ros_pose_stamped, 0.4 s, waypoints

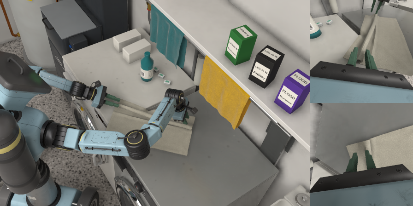R 329 -722 52, 17 -32 -93, -97 9 -21, 23. L 354 -361 49, 15 -90 -41, -98 -8 -17, 23. Camera -727 -746 1422, 63 11 -77, 21 -98 3
right_pose: {position: {x: 0.3288, y: -0.7222, z: 0.0525}, orientation: {x: 0.650, y: -0.737, z: 0.179, w: 0.045}}
right_gripper: {position: 0.0232}
left_pose: {position: {x: 0.3545, y: -0.3611, z: 0.0491}, orientation: {x: 0.585, y: -0.603, z: 0.445, w: 0.310}}
left_gripper: {position: 0.0227}

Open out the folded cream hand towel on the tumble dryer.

right_pose: {position: {x: 0.3455, y: -0.7271, z: 0.0528}, orientation: {x: 0.656, y: -0.737, z: 0.144, w: 0.077}}
left_pose: {position: {x: 0.3693, y: -0.3627, z: 0.0529}, orientation: {x: 0.622, y: -0.568, z: 0.426, w: 0.329}}
